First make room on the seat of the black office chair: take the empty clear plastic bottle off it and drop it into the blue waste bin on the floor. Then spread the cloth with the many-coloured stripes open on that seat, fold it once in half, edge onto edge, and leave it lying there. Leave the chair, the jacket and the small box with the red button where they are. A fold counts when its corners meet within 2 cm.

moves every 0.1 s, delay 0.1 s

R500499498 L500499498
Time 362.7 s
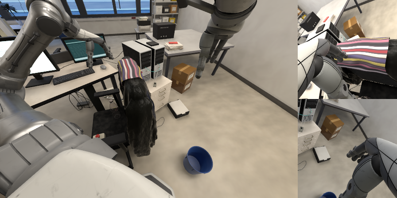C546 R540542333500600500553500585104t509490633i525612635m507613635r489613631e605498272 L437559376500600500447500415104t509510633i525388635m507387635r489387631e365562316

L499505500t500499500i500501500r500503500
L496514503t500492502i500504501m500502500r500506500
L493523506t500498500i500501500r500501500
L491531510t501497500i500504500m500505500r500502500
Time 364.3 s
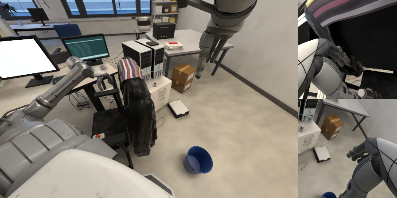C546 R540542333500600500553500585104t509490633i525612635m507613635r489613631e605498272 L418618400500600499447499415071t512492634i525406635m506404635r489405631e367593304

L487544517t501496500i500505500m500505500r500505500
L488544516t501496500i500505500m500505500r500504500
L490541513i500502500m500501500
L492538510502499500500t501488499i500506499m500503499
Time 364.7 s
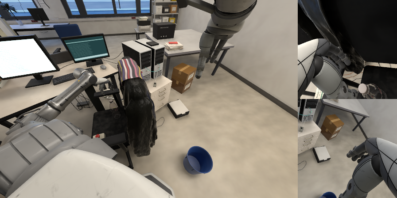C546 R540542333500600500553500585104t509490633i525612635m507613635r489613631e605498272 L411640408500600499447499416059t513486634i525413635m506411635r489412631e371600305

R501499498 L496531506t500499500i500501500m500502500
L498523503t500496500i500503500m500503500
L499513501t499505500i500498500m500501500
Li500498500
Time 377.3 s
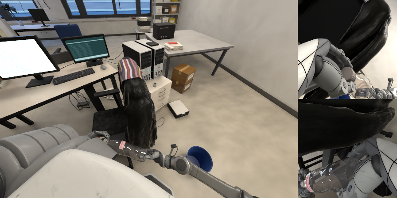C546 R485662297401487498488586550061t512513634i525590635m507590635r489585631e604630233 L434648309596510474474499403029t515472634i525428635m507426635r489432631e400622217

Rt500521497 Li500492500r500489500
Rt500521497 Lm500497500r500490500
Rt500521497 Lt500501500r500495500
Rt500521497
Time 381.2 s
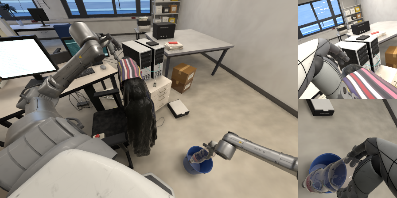C546 R605701310491597479557522579061t512513634i525590635m507590635r489584631e632588246 L450564411535587535510534406083t511498634i525399636m507399635r489399631e376582327

R525530512503494482500t499521497 L519494522487492509500
R523535511503495484500t498521497 L514499516487492509500
R519542509503497488500t498521497 L512503511487493509500
R514545507502498492500t498521497 L510505508488494507500
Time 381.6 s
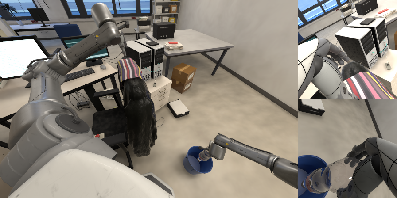C546 R618715316517597482555506584061t512513634i525590635m507590635r489584631e623598253 L458562421518596520518517403083t511499634i525399636m507399635r489399631e387560344

R508544503501498495500t498521497 L507506504490495506500
R503536501t498521497 L504505501492497505500
R501528499t498521497 L503503499494498504500e513494509
R500518499t498521497e477514508 L502502499497498502500
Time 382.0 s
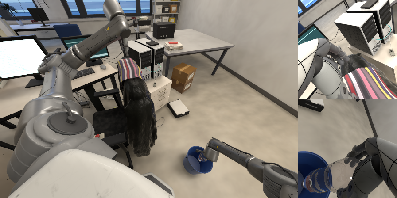C546 R623734319525595484553501585061t512513634i525590635m507590635r489584631e609612257 L461565424507600503524502403083t511499634i525399636m507399635r489399631e397557351

Rt498521497 L501499499499499501500
Rt498521497
Rt498521497
Rt498521497
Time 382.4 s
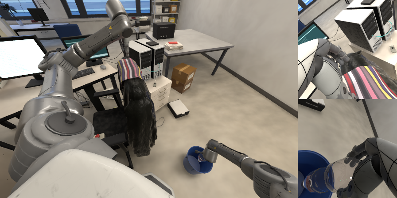C546 R623738319525595484553500585061t512513634i525590635m507590635r489584631e604615259 L461566424505600501526500403083t511499634i525399636m507399635r489399631e399556353

Rt498521497
R500499499t498521497 L500499498
Rt498521497
Rt498521497
Rt498521497
Rt498521497
Rt498521497
Rt498516498i499490499m500494499
Rt499505500i500497500m500498500
Rt500499500i500501500m500501500r500501500
hold
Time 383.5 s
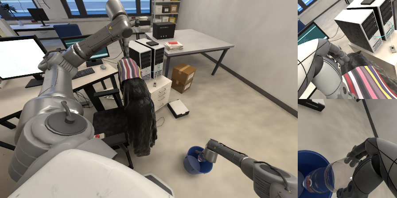C546 R623738319525595484553500585063t512512634i525590635m507591635r489584631e604615259 L461566424505600501526500403083t511499634i525399636m507399635r489399631e399556353

Ri500501500m500501500r500502500
Rt500501500m500501500r500502500
Rt500498500i500502500m500503500r500503500
Rt499493500i500506500m500507500r500508500
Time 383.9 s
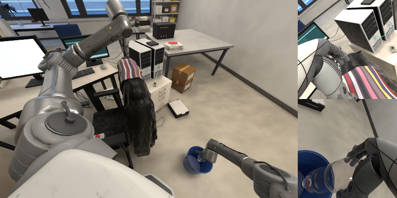C546 R623738319525595484553500585066t512510634i525593636m507593635r489587631e604615259 L461566424505600501526500403083t511499634i525399636m507399635r489399631e399556353

Rt498489500i499510500m500509500r500514500
Rt498490500i500510500m500510500r500515500
Ri500506500m500506500r500510500
Ri500502500m500502500
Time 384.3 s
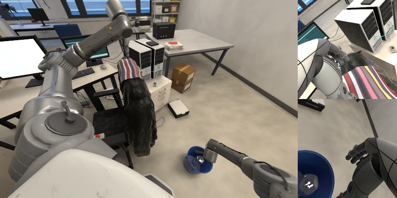C546 R623738319525595484553500585089t510498634i525604636m507604636r489603632e604615259 L461566424505600501526500403083t511499634i525399636m507399635r489399631e399556353

hold
hold
R500498499
R500489499500501502500e509490503
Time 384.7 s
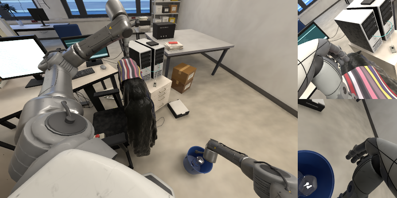C546 R623738319525595484553500585091t510497634i525605636m507605636r489605632e604615259 L461566424505600501526500403083t511499634i525399636m507399635r489399631e399556353

R499478498500501504500e520477505
R499467495499502506500
R499460493498503507500
R499455491498503510500 L500498497
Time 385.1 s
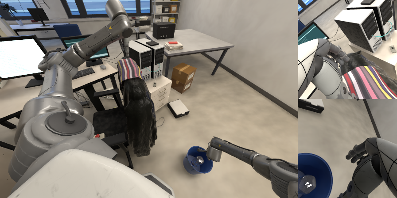C546 R622727317519597483555503584091t510497634i525605636m507605636r489605632e613606259 L461566424505600501526500403083t511499634i525399636m507399635r489399631e399556352

R499451489498503513500
R499452487497504515500
R499455485497505517500e529462478
R499457484497505518500e526466474
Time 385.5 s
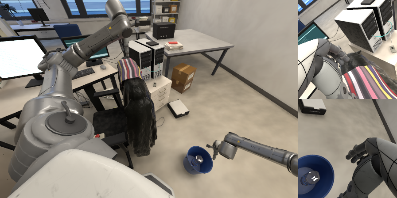C546 R621709314503598481557514581091t510497634i525605636m507605636r489605632e628588253 L461566424505600501526500403083t511499634i525399636m507399635r489399631e399556353

R499459483497505518500
R499460483497505518500
R499460484498505518500
R499463485498504516500
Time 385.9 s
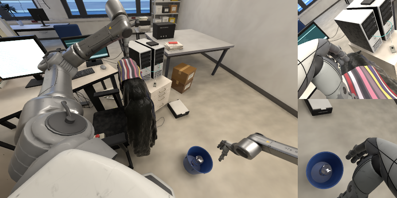C546 R619692307477595478557531576091t510497634i525605636m507605636r489605632e638574241 L461566424505600501526500403083t511499634i525399636m507399635r489399631e398556353

R499468487498504514500
R499476489498503512500
R500482492499502509500 L500499499
R500490495
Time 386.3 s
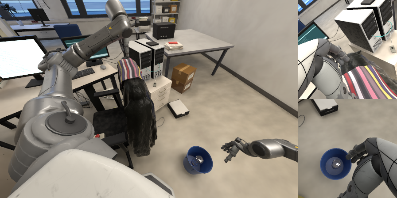C546 R618677301457587477553546571091t510497634i525605636m507605636r489605632e643566230 L461566424505600501526500403083t511499634i525399636m507399635r489399631e399556353

hold
hold
hold
L498507501i500501500r500501500
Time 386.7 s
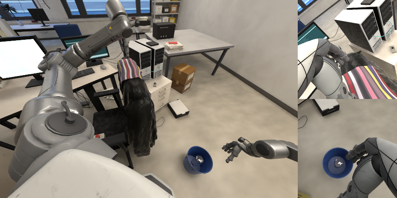C546 R618676300454586477553547571091t510497634i525605636m507605636r489605632e644566228 L461566424505600501526500403083t511499634i525399636m507399635r489399631e399556353

L496515503t500499500m500501500
L495520503t500497500i500501500
L496521503t500492500i500503500m500503500
L498518501t500501500i500501500m500500501
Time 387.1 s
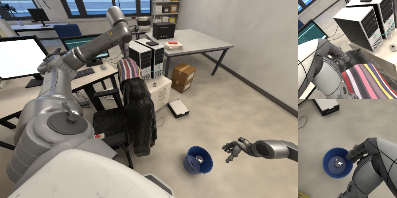C546 R618676300454586477553547571091t510497634i525605636m507605636r489605632e644566228 L460573425505600501526500403080t511497634i525400636m507400635r489399631e397558352

L500513499t500503500m500499500
L501506499i500499500m500499500
hold
hold
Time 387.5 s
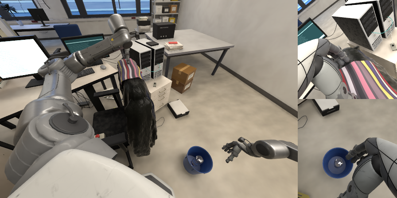C546 R618676300454586477553547571091t510497634i525605636m507605636r489605632e644566228 L460578426505600501526500403081t511498634i525401636m507400635r489399631e396561351

hold
L499500498
L500502498
L500503499
L500505499
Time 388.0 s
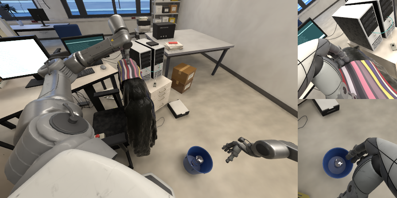C546 R618676300454586477553547571091t510497634i525605636m507605636r489605632e644566228 L460578426505600502526500403081t511498634i525401636m507400635r489399631e396561351

L500506499
L500507499
Lr500503500
L500506499t500494500i500503500m500503500r500506500
L500505499t501485500i500508500m500505500
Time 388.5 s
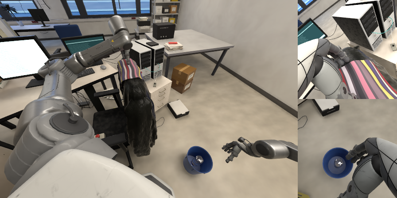C546 R618676301454586477553547571091t510497634i525605636m507605636r489605632e644566228 L460579426505600502526501403081t511497634i525401636m507400635r489400631e396562351

Lt501476499i500512500m500508500r500504500
Lt501478499i500510500m500509500r500503500
Lt499503500i500494500m500500501r500497500
Lt498510500
